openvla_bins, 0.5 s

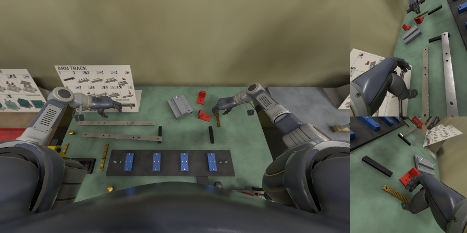R 286 -19 797, 0 47 88, -100 -4 2, 36, tips 15 21 124, 24 72 125, 6 72 125, -10 40 66, -21 39 60. L -351 -19 703, 0 47 89, -87 44 -23, 62, tips 15 -8 124, 24 -85 125, 7 -85 125, -10 -40 66, -21 -39 59. Base. Head 0 62. Camera 745, 0 -47 -88

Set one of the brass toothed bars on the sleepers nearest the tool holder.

128 141 154 130 129 130 96 128 128 128 128 128 128 128 128 128 128 128 128 128 128 128 128 128 128 128 128 128 166 128 128 128 128 128 128 128 128 128 128 128 128 128 128 128 128 128 128 128 128
